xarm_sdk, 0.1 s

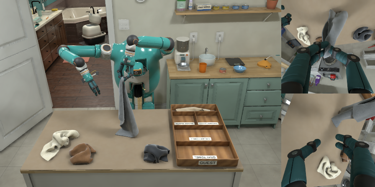R 448 -267 1042, 27 43 -86, 80 40 44, 36, tips 0 -27 146, 12 26 147, -12 26 146. L 563 -62 1199, 24 -26 -94, 39 91 -15, 0, tips 0 6 143, 12 -6 145, -12 -7 145. Base. Camera 1977 68 1878, -87 -2 -48, 0 100 -3
right.set_servo_cartesian([447.5, -267.2, 1041.6, 152.8, -13.9, 123.3])
right.set_gripper_position(244)
right.move_thumb(0.0, -27.3, 145.6)
right.move_index(11.5, 26.0, 146.6)
right.move_middle(-11.5, 26.0, 146.4)
left.set_servo_cartesian([562.6, -61.6, 1198.7, -170.6, 18.5, 159.7])
left.set_gripper_position(0)
left.move_thumb(0.0, 6.0, 142.8)
left.move_index(11.5, -6.0, 144.9)
left.move_middle(-11.5, -7.3, 144.9)
base.move(0.0, 0.0, 0.0)

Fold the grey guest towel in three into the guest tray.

right.set_servo_cartesian([443.1, -264.9, 1040.8, 150.7, -11.3, 125.7])
right.set_gripper_position(247)
right.move_thumb(0.0, -27.8, 145.6)
right.move_index(11.5, 26.1, 146.5)
right.move_middle(-11.5, 26.1, 146.4)
left.set_servo_cartesian([565.6, -68.2, 1201.0, -169.6, 18.8, 167.0])
left.move_thumb(0.0, -11.8, 132.8)
left.move_index(11.5, 7.7, 137.7)
left.move_middle(-11.5, 7.4, 138.0)
base.move(0.0, 0.1, 0.0)
